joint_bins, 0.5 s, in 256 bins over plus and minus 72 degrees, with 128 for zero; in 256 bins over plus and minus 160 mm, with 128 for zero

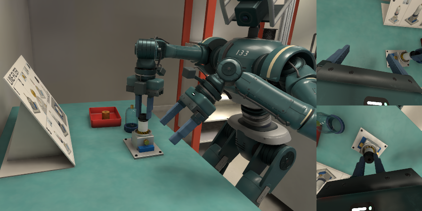R joints 95 -2 -87 64 -87 95 -158, 496 67 123, 0 0 -100, -70 72 0, 26. L joints 47 62 -34 126 -123 79 37, 496 258 150, 67 -15 -73, -22 -98 0, 110. Torso joints 352. Base. Camera 778 801 405, -39 -87 -30, -92 39 6

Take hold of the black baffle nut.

129 128 127 128 130 127 218 0 128 128 128 128 128 128 128 255 128 128 128 128
